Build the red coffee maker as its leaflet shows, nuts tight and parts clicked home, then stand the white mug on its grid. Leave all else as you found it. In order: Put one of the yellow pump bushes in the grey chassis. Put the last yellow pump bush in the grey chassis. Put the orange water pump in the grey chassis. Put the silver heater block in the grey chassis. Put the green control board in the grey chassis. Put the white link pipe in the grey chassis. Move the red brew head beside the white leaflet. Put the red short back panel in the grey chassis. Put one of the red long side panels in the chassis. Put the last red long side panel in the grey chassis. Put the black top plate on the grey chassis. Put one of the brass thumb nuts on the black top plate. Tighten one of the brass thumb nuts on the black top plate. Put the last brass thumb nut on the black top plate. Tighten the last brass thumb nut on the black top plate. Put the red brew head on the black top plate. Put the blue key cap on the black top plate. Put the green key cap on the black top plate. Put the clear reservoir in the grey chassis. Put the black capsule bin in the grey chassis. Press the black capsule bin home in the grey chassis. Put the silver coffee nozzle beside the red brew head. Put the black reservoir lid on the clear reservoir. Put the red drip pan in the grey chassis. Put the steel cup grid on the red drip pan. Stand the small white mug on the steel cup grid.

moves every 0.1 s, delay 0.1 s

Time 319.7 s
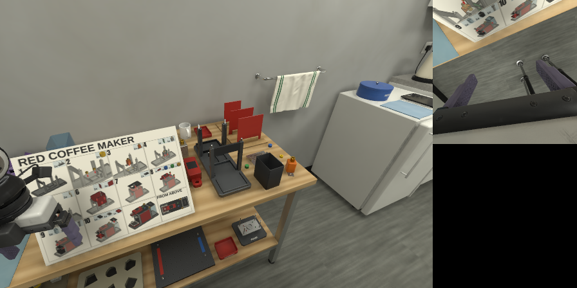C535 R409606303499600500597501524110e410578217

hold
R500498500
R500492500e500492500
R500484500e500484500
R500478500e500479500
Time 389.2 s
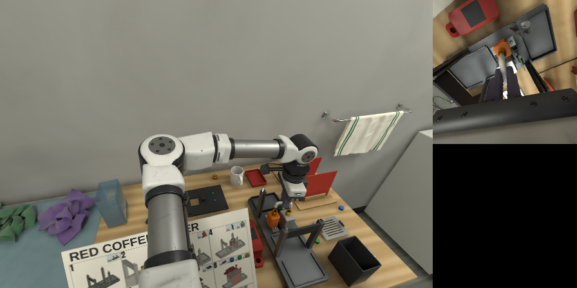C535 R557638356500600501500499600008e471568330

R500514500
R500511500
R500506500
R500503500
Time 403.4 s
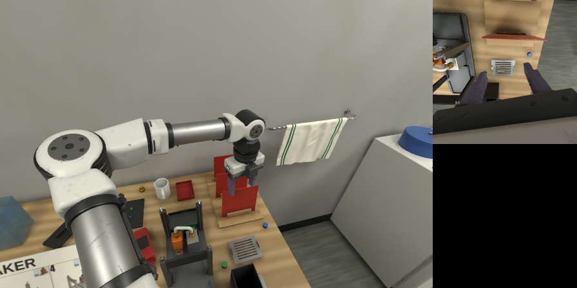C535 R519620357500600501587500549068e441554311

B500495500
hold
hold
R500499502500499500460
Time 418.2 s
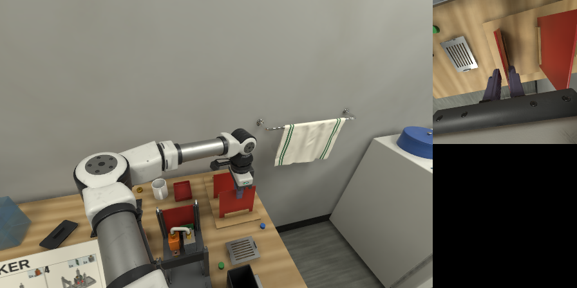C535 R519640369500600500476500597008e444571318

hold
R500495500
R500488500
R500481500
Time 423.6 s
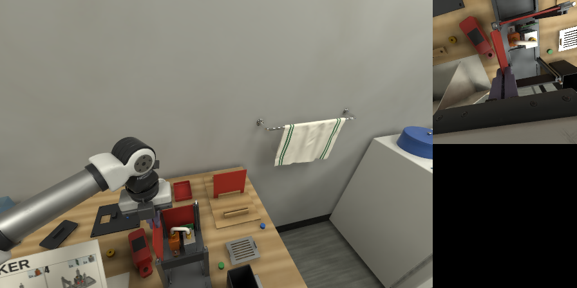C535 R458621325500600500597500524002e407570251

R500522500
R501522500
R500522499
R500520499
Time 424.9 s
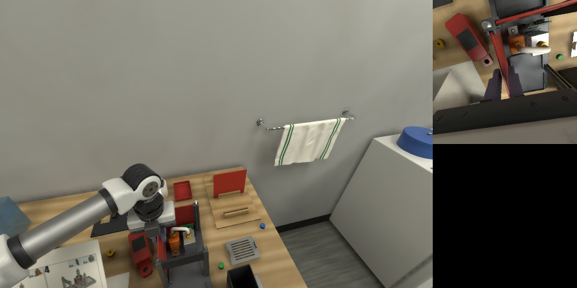C535 R458638325500600500597500524021e406577251

hold
R500491499
R500475500
R505466507500494500500
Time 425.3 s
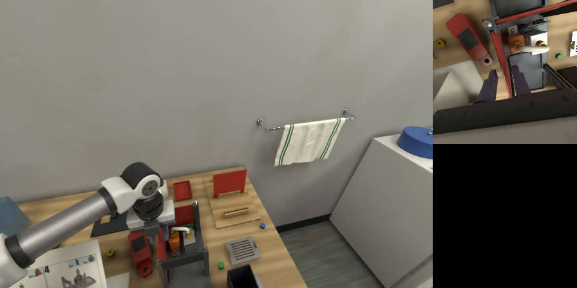C535 R458635325500600500597500524028e406577251

R515467518500485500500
R525476530500477500500
R532487539500472500500
R536494544500471500500
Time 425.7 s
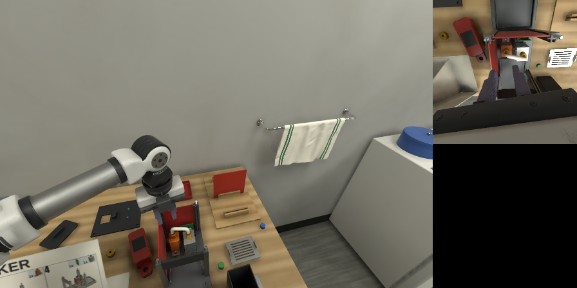C535 R468622337500600501585500553028e410566267

R537497545500471500500
R537498545500470500500
R537498545500470500500
R537498545501470500500
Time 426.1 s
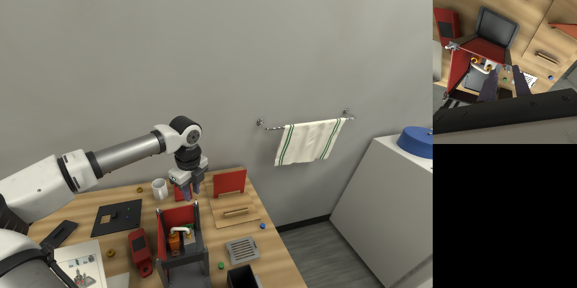C535 R482621354500600500558500581028e418562286

R537498545501470500500
R537498545501470500500
R537498545501470500500
R535500543501472500500
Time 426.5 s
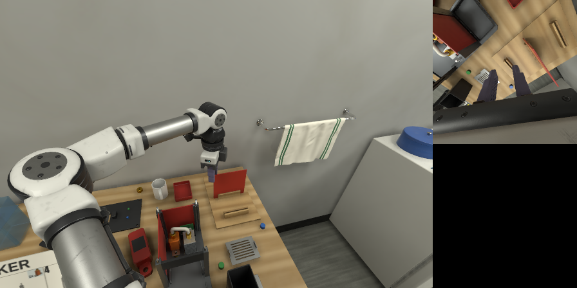C535 R498620374500600500517500599028e434560306

R532504540501474501500
R526509533501478500500
R518515523501484500500
R509515513501490500500
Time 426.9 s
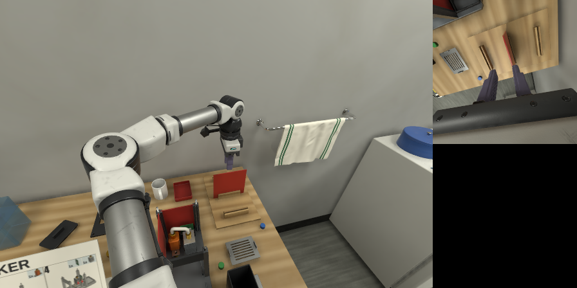C535 R512623390500600500479500598028e453562321

R503508506
hold
hold
R500513503500501500500
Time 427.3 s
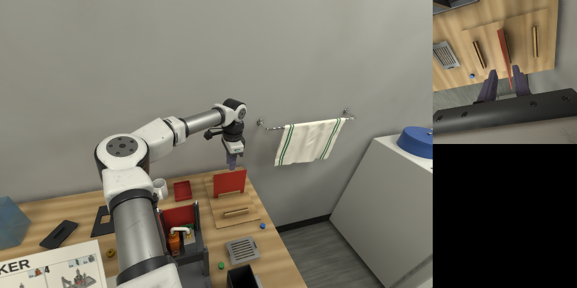C535 R513625392500600501475499597028e454563322

R500525506
R500528505
R500524502
R500520500
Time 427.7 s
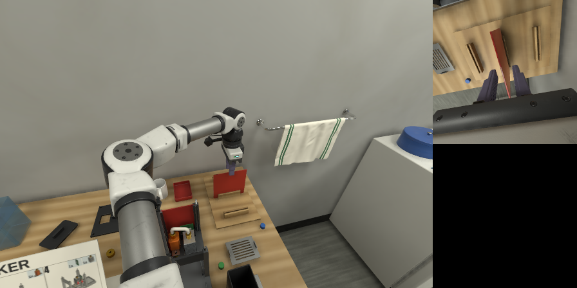C535 R513636393500600500476499597028e455568324

R500516500
R500509500
R500503500
hold
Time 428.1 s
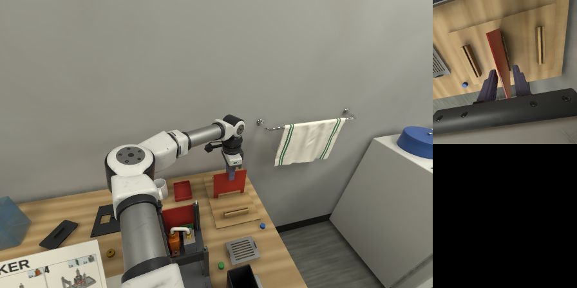C535 R513640393500600501476499597028e455571324

hold
R500499500500500500472
hold
hold
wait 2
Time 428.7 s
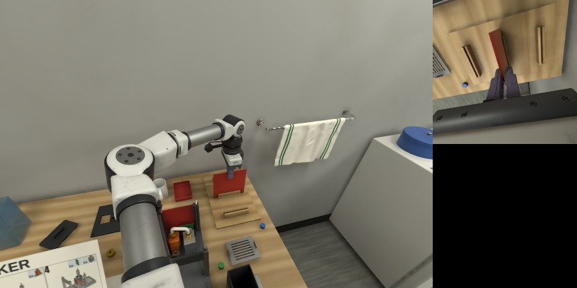C535 R513640393500600501476499597003e455571324

hold
R500496500
R500489500
R500481500
R500475500
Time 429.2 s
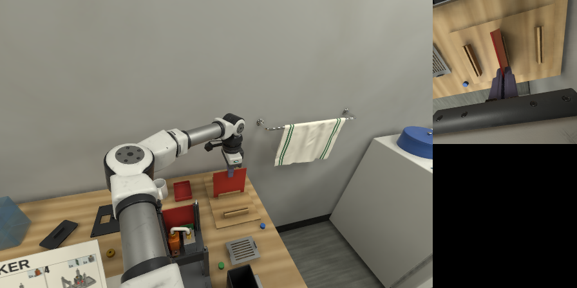C535 R513637393500600501476499597002e455568324

R500479500
R500489500
hold
hold
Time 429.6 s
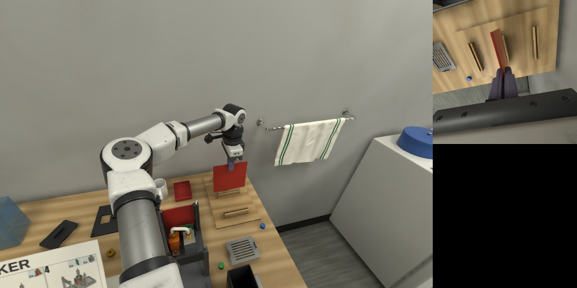C535 R513630393500600501476499597002e455566323

R496487492500508500500
R492472482500517500500
R487465471500525500500
R483466461500531500500
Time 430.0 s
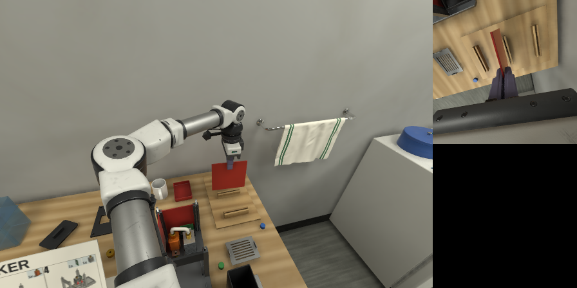C535 R511624390500600501488499599002e452562321

R481468455500535500500
R479469452499535500500
R479470451499535500500
R479470452499536500500
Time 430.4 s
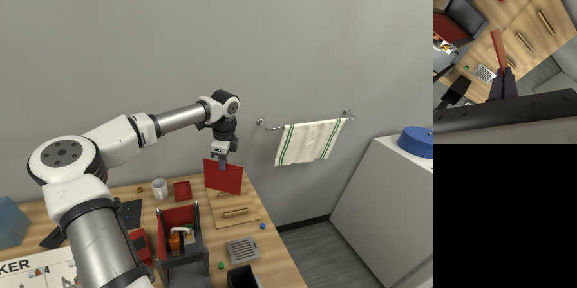C535 R503610371500600502537498593002e438556308

R480470452499536500500
R480471452499535500500
R480476453500533500500
R481482457499530500500
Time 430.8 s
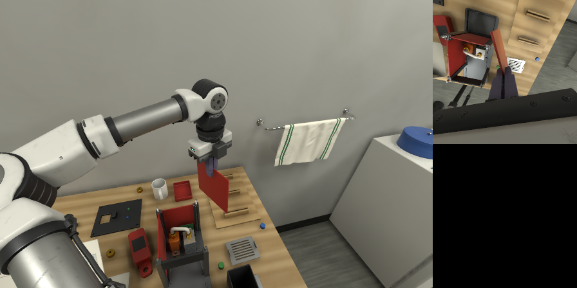C535 R495597350500600502579499562002e425554293

R485494465499525500500
R489506473499520500500
R494514484499512500500
R498516494
